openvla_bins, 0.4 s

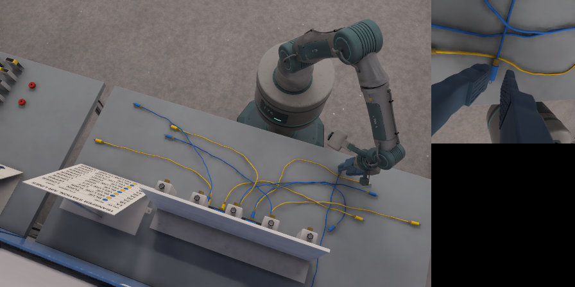R 485 93 1435, -27 23 93, -88 -46 -15, 18. Base. Camera 1437, -5 -37 -93

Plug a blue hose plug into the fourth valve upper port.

129 127 149 128 128 128 48 128 128 128
